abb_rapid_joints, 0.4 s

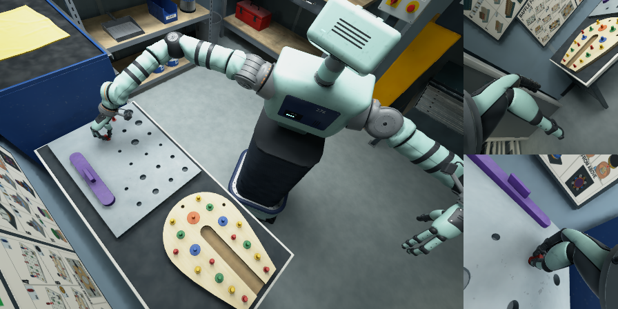R joints -22 89 12 76 97 -37 26, 397 -711 43, 0 0 -100, 85 -52 0, 4, tips 13 31 105, 18 47 105, 3 49 105. L joints 51 80 8 119 131 -117 61, 459 305 323, 0 0 -100, -91 42 0, 81, tips 13 10 103, 18 -89 104, 3 -90 105. Torso joints 153. Base. Camera 743 -134 794, -54 -8 -84, -34 93 13
T_ROB_R: MoveAbsJ [-21.6,89.2,11.7,75.8,96.9,-37.1,25.8], vmax, fine, tool0;
T_ROB_R: g_MoveTo 4.1;
T_ROB_R: Set_thumb [12.9,31.2,104.8];
T_ROB_R: Set_index [17.8,47.0,105.2];
T_ROB_R: Set_middle [3.4,48.8,105.1];
T_ROB_L: MoveAbsJ [50.6,79.9,7.8,119.1,130.6,-117.3,61.0], vmax, fine, tool0;
T_ROB_L: g_MoveTo 80.6;
T_ROB_L: Set_thumb [12.7,10.3,103.3];
T_ROB_L: Set_index [17.8,-89.0,104.3];
T_ROB_L: Set_middle [3.4,-89.5,105.2];
Set_torso [153.4];
Set_base [0.0,0.0,0.0];

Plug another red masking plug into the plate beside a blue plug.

T_ROB_R: MoveAbsJ [-11.1,73.6,23.6,76.1,85.3,-56.8,26.2], vmax, fine, tool0;
T_ROB_R: g_MoveTo 0.0;
T_ROB_R: Set_thumb [14.4,40.7,101.9];
T_ROB_R: Set_index [17.7,43.0,103.7];
T_ROB_R: Set_middle [4.1,45.7,103.3];
T_ROB_L: MoveAbsJ [50.0,79.3,7.7,119.2,129.8,-117.3,60.8], vmax, fine, tool0;
Set_torso [156.4];
